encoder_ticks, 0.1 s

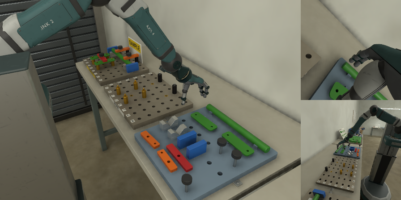R joints 83 58 88 -4 -1, 152 -647 964, -1 -2 -100, 14 -99 2, 92, tips 15 -7 124, 24 100 125, 7 100 125. Torso joints 814. Base. Camera -609 -200 1529, 80 -26 -54, -35 -94 -6
2993,2710,3048,2000,2033,92,15,-7,124,24,100,125,7,100,125,814,0,0,2048

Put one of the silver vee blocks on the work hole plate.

2991,2711,3047,2000,2033,92,15,-6,124,24,101,125,7,101,125,814,-14,0,2049
